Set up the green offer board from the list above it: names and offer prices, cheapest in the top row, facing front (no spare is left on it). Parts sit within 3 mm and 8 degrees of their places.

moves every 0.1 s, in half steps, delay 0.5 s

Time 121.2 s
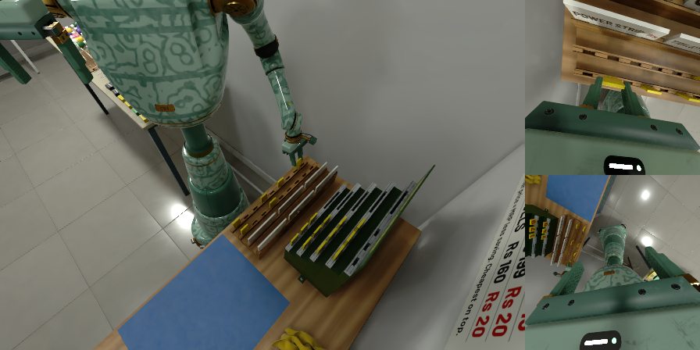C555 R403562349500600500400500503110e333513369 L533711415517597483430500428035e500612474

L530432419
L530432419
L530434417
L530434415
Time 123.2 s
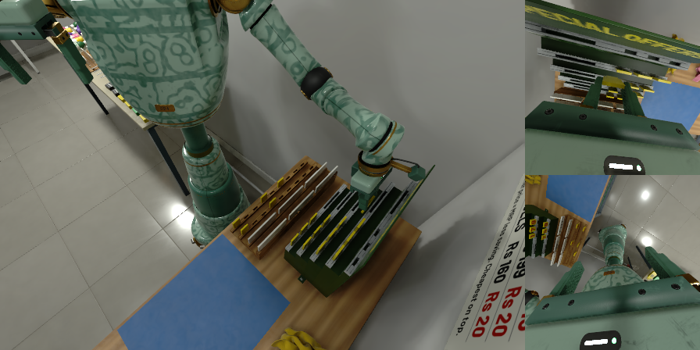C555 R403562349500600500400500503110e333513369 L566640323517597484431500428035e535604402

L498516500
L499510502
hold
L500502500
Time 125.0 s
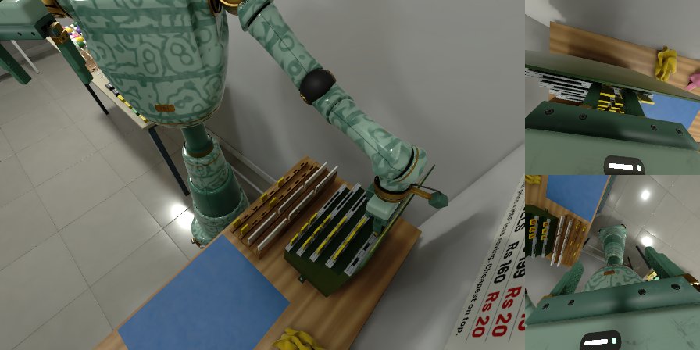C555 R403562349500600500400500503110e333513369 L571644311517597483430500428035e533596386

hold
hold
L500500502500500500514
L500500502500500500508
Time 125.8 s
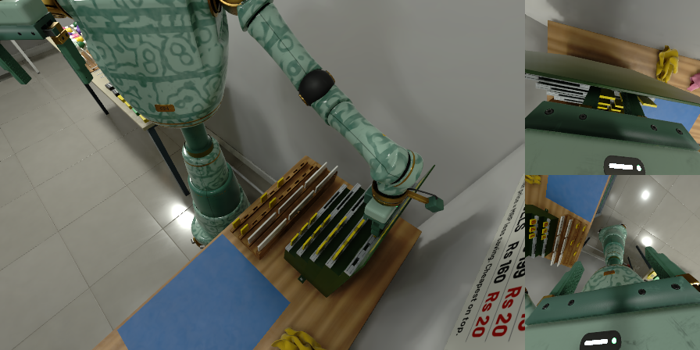C555 R403562349500600500400500503110e333513369 L571647310517597483430500428036e532596386

L494480508
L483464514
L459464526
L433474538
L411498541
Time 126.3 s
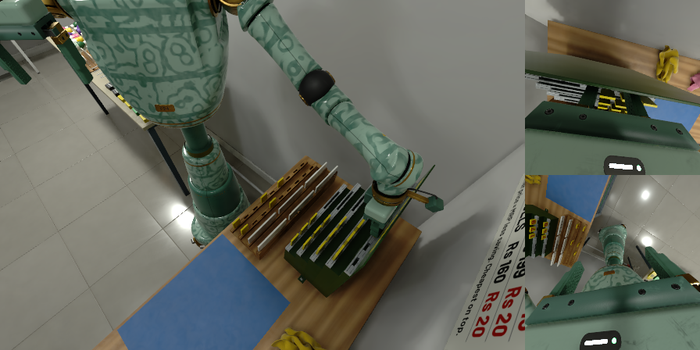C555 R403562349500600500400500503110e333513369 L571647310517597483430500428043e532596386

L402520539
L402538537
L404550537
L405554534
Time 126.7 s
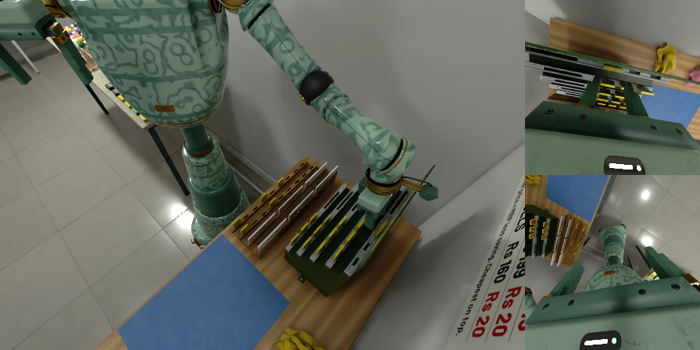C555 R403562349500600500400500503110e333513369 L565641315518597483430500428043e533599391

L404556530
L408560530
L410564529
L412568527
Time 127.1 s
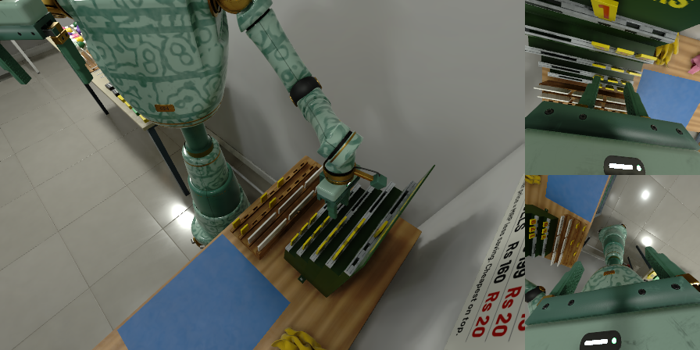C555 R403562349500600500400500503110e333513369 L544646323518597483430500428043e528610401

L415570524
L417572521
L421572522500500500500
L421572524
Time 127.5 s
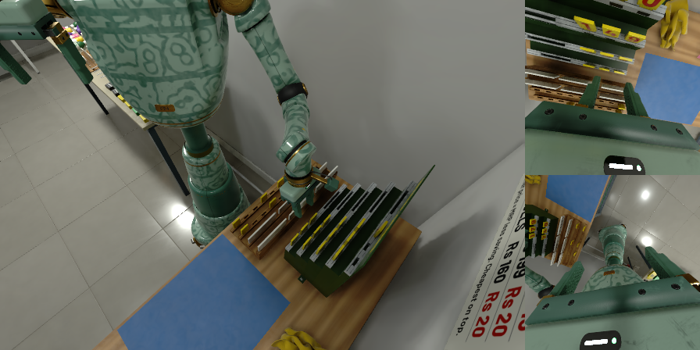C555 R403562349500600500400500503110e334513369 L523659330518597483430500428043e520618409

L421574522
L423578520
L428578517
L436582517e469506489
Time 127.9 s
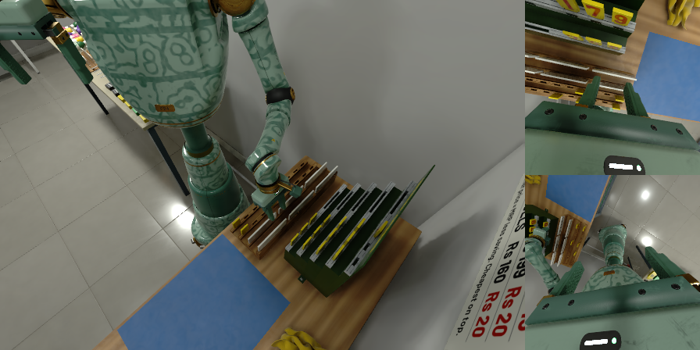C555 R403562349500600500400500503110e333513369 L504675335518597483431500428043e511624415

L444588517e472502484
L461582511e472500478
L475570506e476500475
L488554501
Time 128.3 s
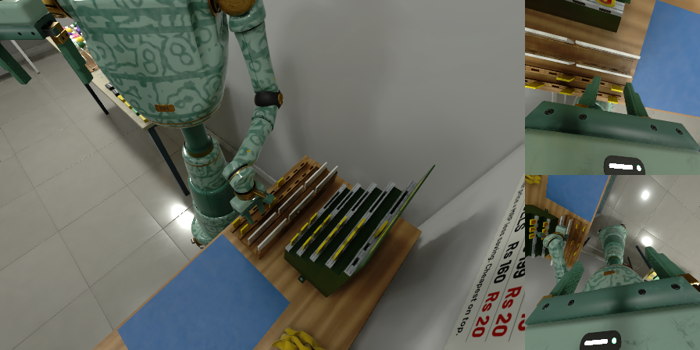C555 R403562349500600500400500503110e333513369 L487692339518597483431501428043e501627417

L496542501
L500530502
L500520500
L500514500
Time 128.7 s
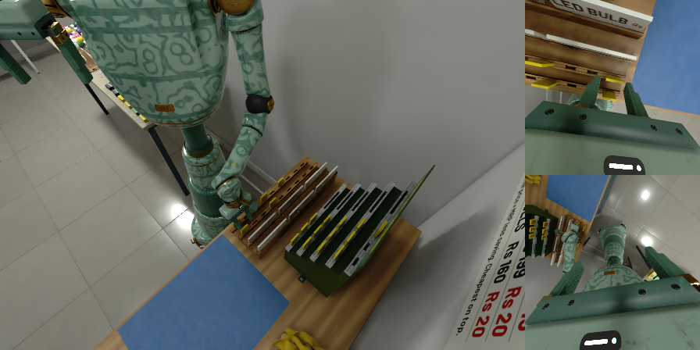C555 R403562349500600500400500503110e333513369 L477711342518597483431501428043e494628413

L500508500
hold
L500500498
L502502500
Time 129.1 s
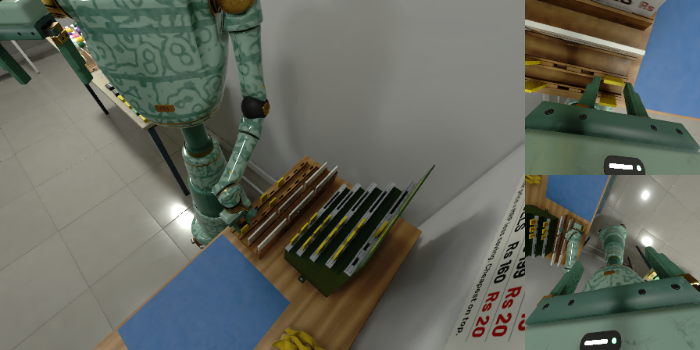C555 R403562349500600500400500503110e333513369 L475720342518597483431500428043e490628408

hold
hold
L500498500
hold
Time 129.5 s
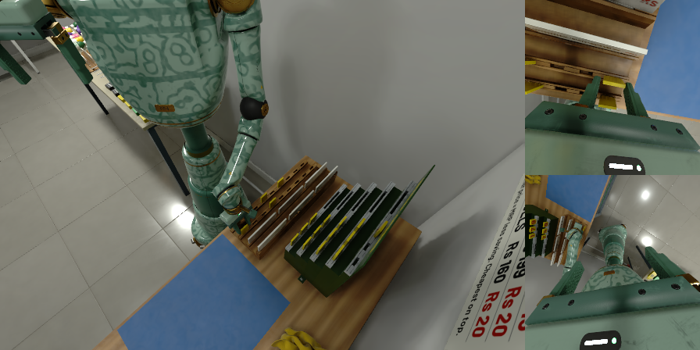C555 R403562349500600500400500503110e333513369 L475721342518597483431500428043e489627407

hold
L500500500500500500460
L500500500500500500460
L500500502500500500465
hold
L500498500
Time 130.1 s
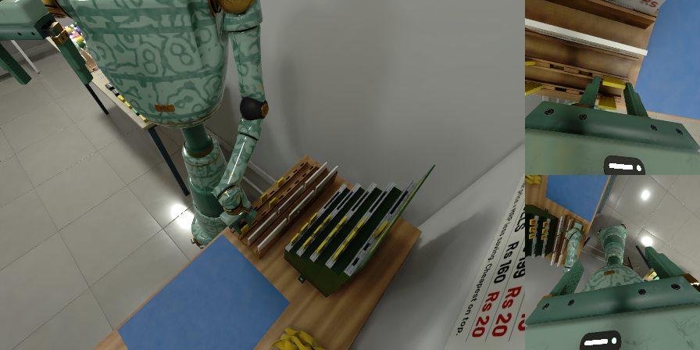C555 R403562349500600500400500503110e333513369 L475722342518597483431500428043e489627406

L500480500
L502458500
L511438495
L524422488
L541418480e536496514
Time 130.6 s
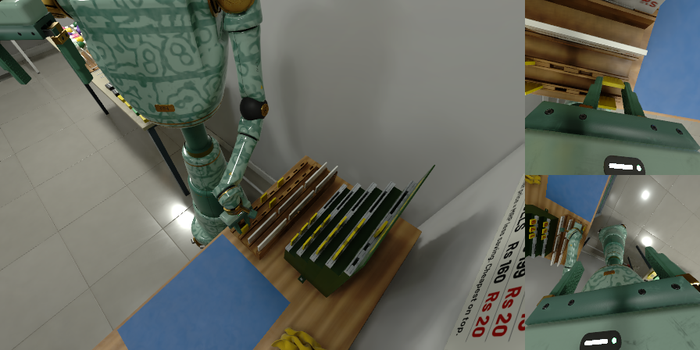C555 R403562349500600500400500503110e333513369 L475722342518597483430500428035e489627406

L554418475e540492503
L561420471e536492498
L565424471e535490492
L565426471
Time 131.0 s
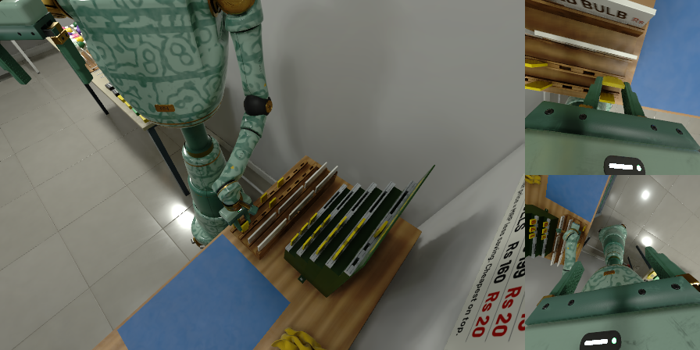C555 R403562349500600500400500503110e333513369 L477711341517597483430500428035e492628411

L567426468
L568428468
L570428467
L570430467
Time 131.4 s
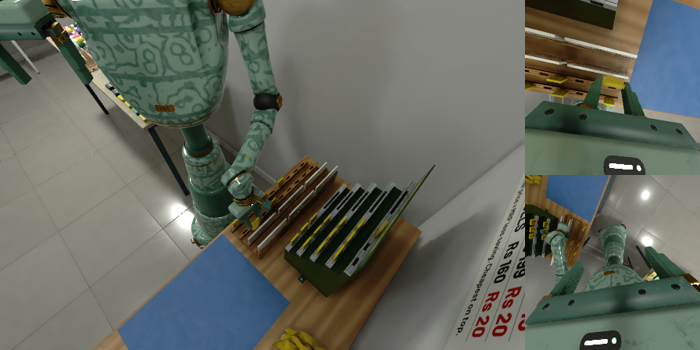C555 R403562349500600500400500503110e333513369 L489693336517597483430500428035e500627413

L568434468
L572434467e535474465
L573436469
L577438468
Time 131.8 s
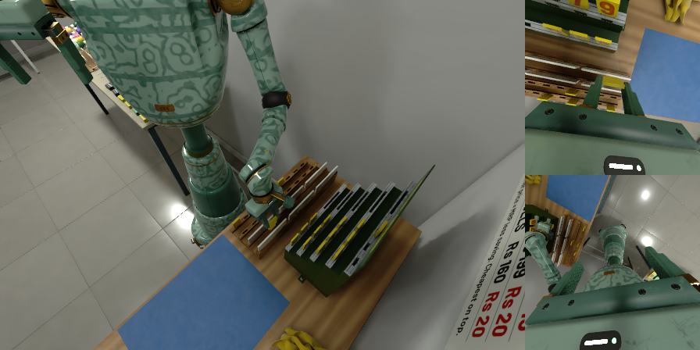C555 R403562349500600500400500503110e333513369 L504677329517597483430500428035e507624410

L577440468
L578440463
L579444461
L582448463
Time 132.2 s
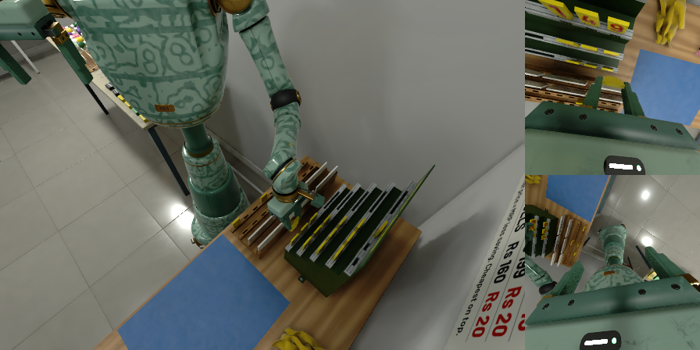C555 R403562349500600500400500503110e333513369 L520662321518597483430500428035e514619403

L582452463
L582458463
L574470464
L557490472
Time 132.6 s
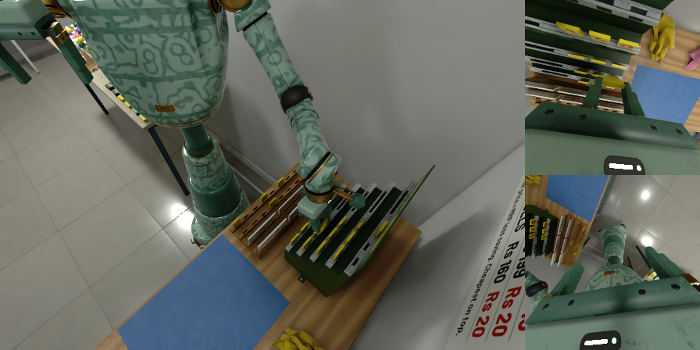C555 R403562349500600500400500503110e333513369 L537649313517597483430500428035e521612394

L537510481
L518516490
L505516497
L498514500
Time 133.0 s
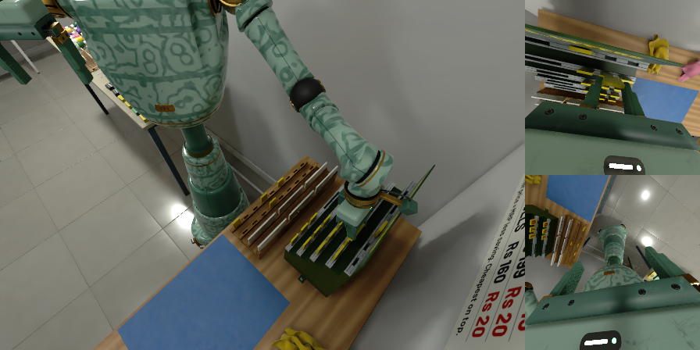C555 R403562349500600500400500503110e333513369 L555639305517597484431500428035e526600384

L496508501
hold
L499502502
hold
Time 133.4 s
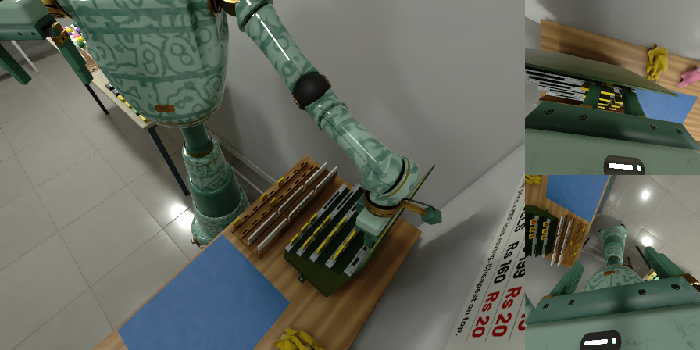C555 R403562349500600500400500503110e333513369 L563641301517597483431500428035e528593378

hold
L500498500
hold
hold
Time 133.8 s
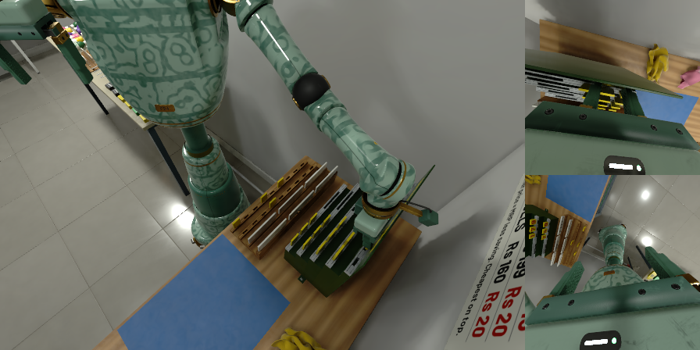C555 R403562349500600500400500503110e333513369 L562643301518597483430500428035e527593378

hold
L498502500
L498504500
L500506500
L500508502
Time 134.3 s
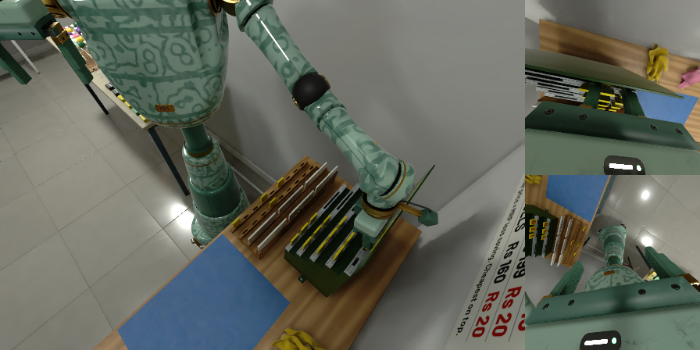C555 R403562349500600500400500503110e333513369 L562643301518597483431500428035e527594378

L500510502
L500510500
L500516500
L500512500
L500508500
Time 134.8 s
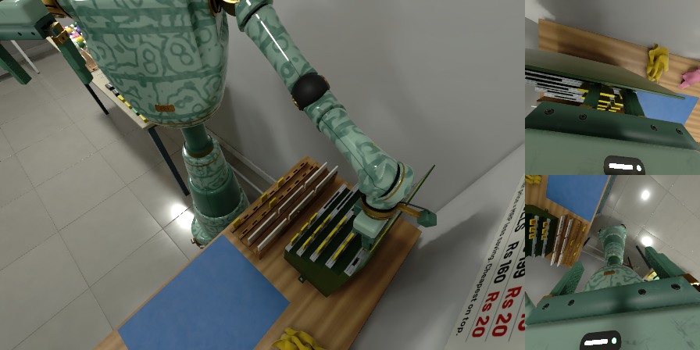C555 R403562349500600500400500503110e333513369 L562644301517597483430500428035e527594378

L500504500
hold
hold
hold
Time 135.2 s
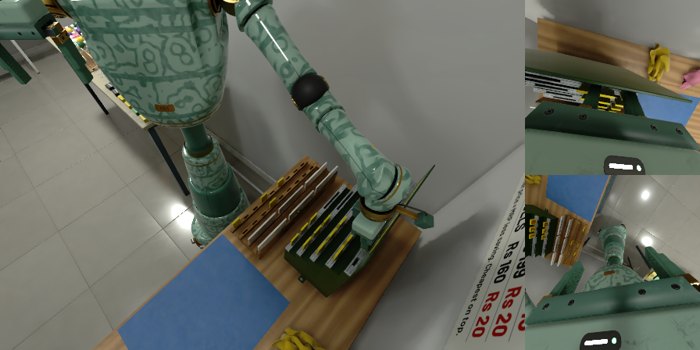C555 R403562349500600500400500503110e333513369 L562646301518597483430500428035e527594378

L500502500500500500514
L500502500500500500508
hold
L500496502
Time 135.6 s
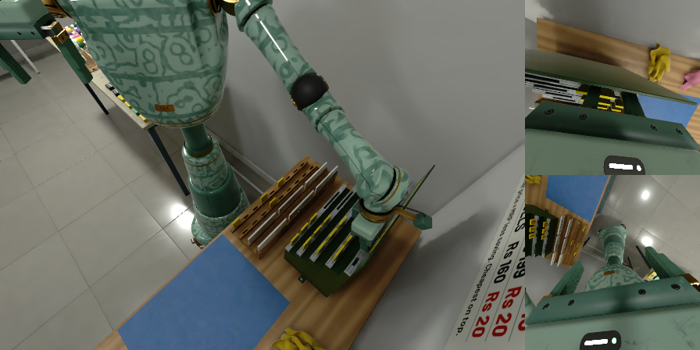C555 R403562349500600500400500503110e333513369 L562647301518597483430500428035e527594378

hold
L499494502
L494482508
L485468516
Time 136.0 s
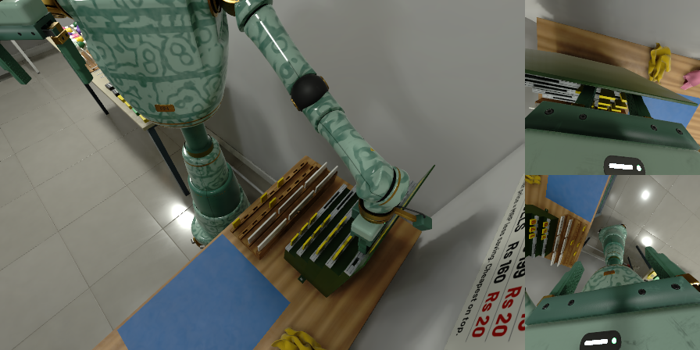C555 R403562349500600500400500503110e333513369 L562648301518597484430500428049e527594378

L467472526
L448486535
L429506541
L414524545
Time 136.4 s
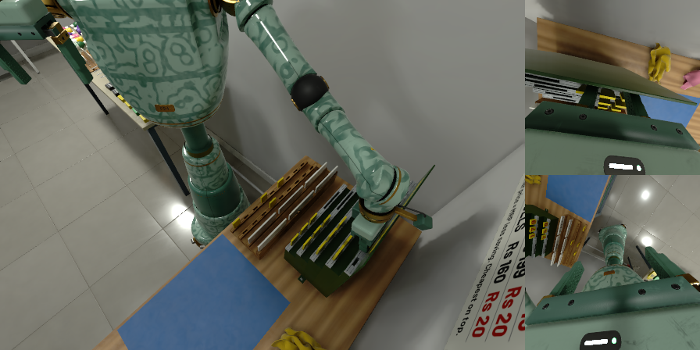C555 R403562349500600500400500503110e333513369 L562647301518597483430500428043e527594378

L410538546e479550550
L411550543
L414556547
L415558549
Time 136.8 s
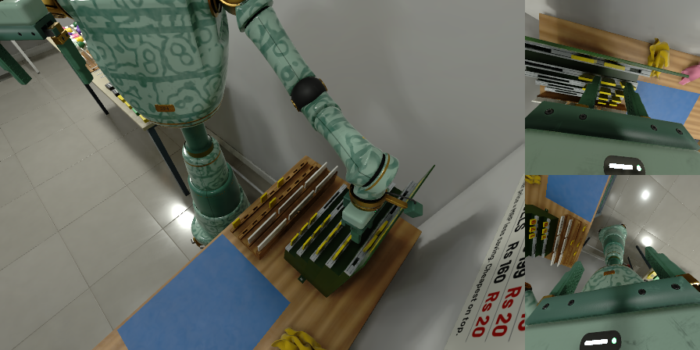C555 R403562349500600500400500503110e333513369 L555642306518597483430500428043e527600385

L414558545
L413556543
L417556542
L421556541
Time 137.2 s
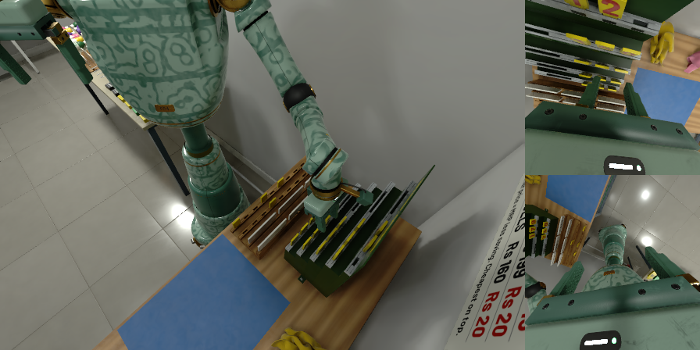C555 R403562349500600500400500503110e333513369 L536649316518597483430500428043e522612396

L423558539
L423562539
L425564538
L425568540e473512527
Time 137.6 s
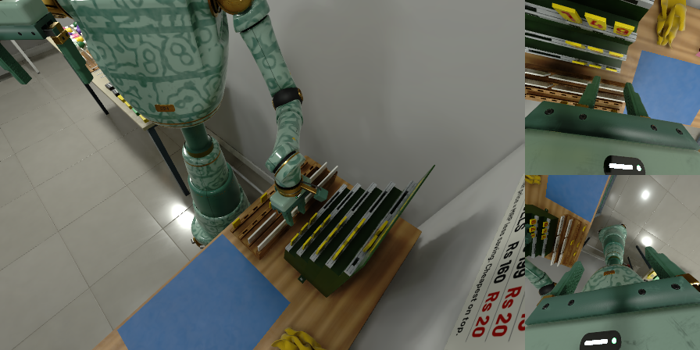C555 R403562349500600500400500503110e333513369 L517662326518597483431500428043e515620406

L425570538e474510522
L428572535e469510515
L430572533e465508510
L432576532e464508504
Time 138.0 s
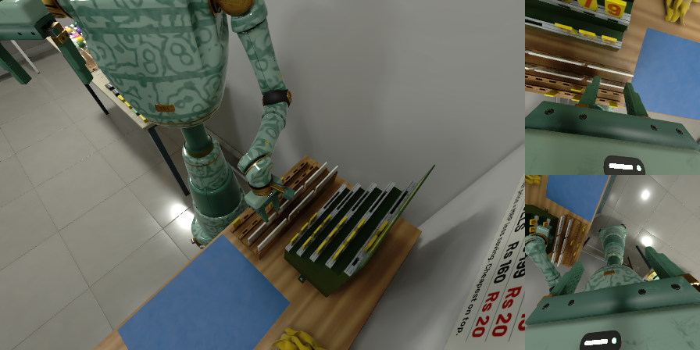C555 R403562349500600500400500503110e333513369 L500675334518597483431501428043e507625414

L435582531e465506498
L445584529e467504489
L462580521
L477572516
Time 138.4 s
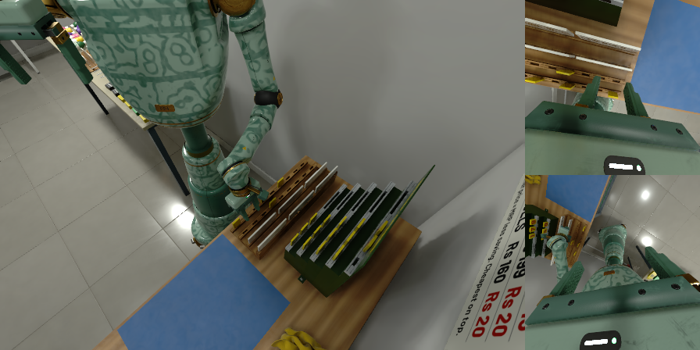C555 R403562349500600500400500503110e333513369 L483691342518597484431501428043e500628418

L487554507
L497540503
L500528500
L502520500
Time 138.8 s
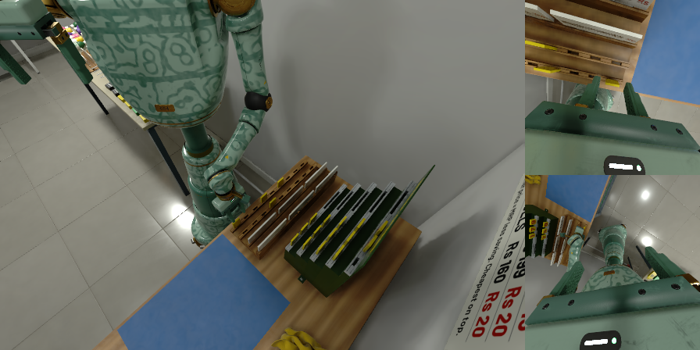C555 R403562349500600500400500503110e334513369 L469710349518597484431501428043e491629417

L500512498
L498506500
L500502500
hold
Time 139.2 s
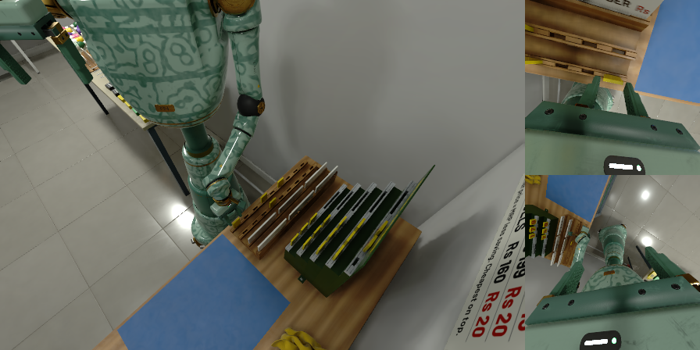C555 R403562349500600500400500503110e334513369 L466723351518597483431501428043e486629412

L500500500
L500500500
L500500500
hold
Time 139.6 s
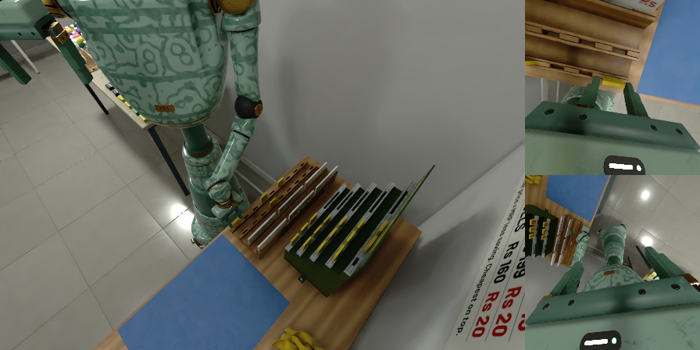C555 R403562349500600500400500503110e333513369 L466726351518597483430500428043e484628410

hold
L500500500500500500460
L500500500500500500460
L500498500498500500460
L500498500498500500490
L500496502500500500490
L498482500500500500490
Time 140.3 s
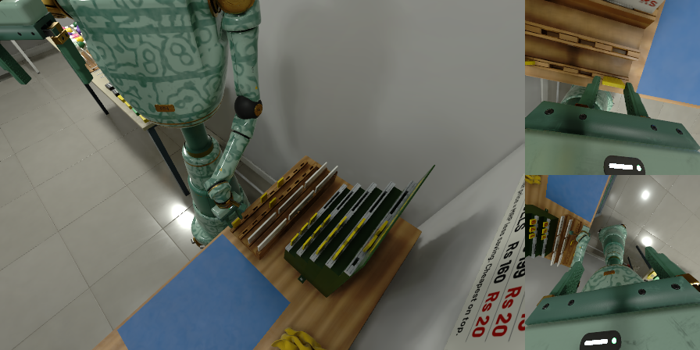C555 R403562349500600500400500503110e333513369 L466727351518597483430500428043e484628410

L502462500
L514438489
L532420478e539500520
L548414468e545496510
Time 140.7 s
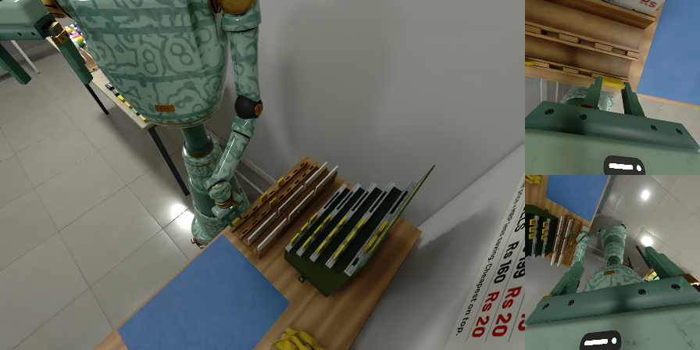C555 R403562349500600500400500503110e333513369 L466726351518597483430500428035e485628410

L559416464e542494503
L565420460
L566424458
L567424454
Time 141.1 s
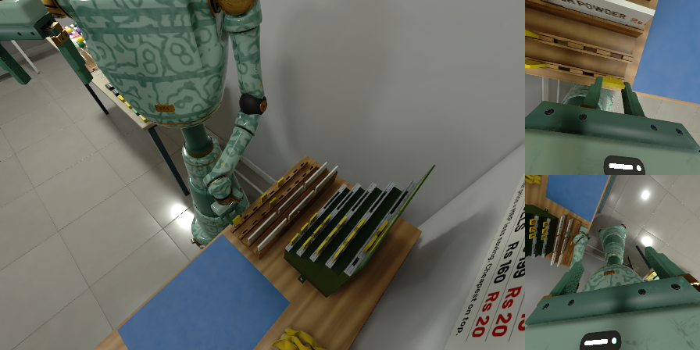C555 R403562349500600500400500503110e333513369 L468716349517597482430499428035e488629415

L569426453
L571426453
L571426453e533482464
L572428455
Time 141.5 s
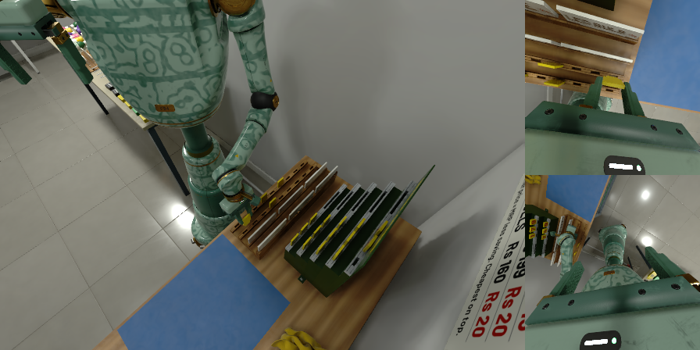C555 R403562349500600500400500503110e333513369 L481698341517597482430499428035e498628416

L572430455
L573430450
L573432450
L575434452
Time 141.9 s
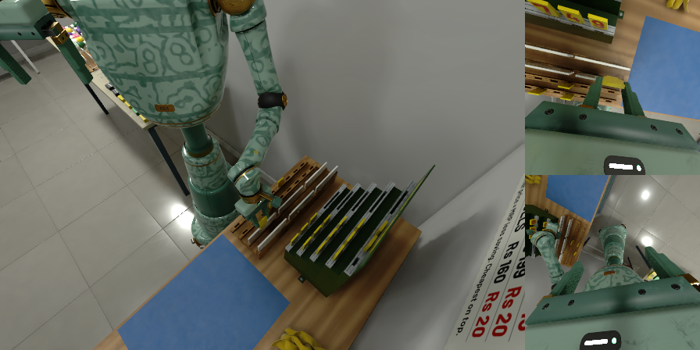C555 R403562349500600500400500503110e333513369 L496681331517597482430499428035e504625411

L575436450
L577438449
L575438450
L574438448
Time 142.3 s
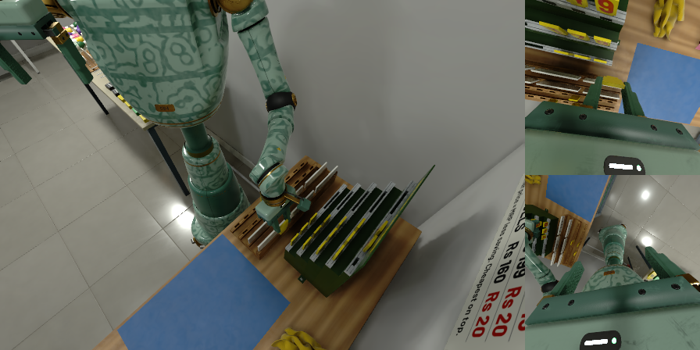C555 R403562349500600500400500503110e333513369 L512666320517597483430500428035e511621402

L576440447
L576448447
L573458450
L556482460
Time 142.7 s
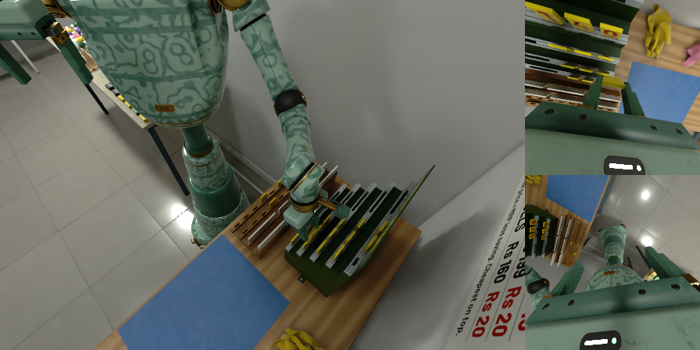C555 R403562349500600500400500503110e333513369 L529652309517597483430500428035e516612391

L539504473
L520514487
L505516497
L498514500
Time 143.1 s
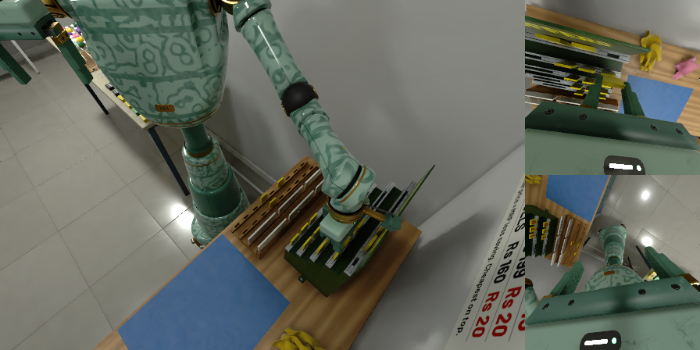C555 R403562349500600500400500503110e333513369 L546640297517597483430500428035e521599378

L496508501
L498504500
hold
hold
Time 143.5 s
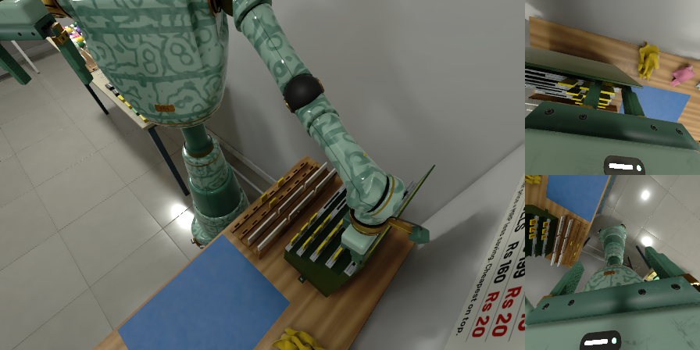C555 R403562349500600500400500503110e333513369 L553640292517597483430500428035e521589370

hold
L499500502
hold
L500500500
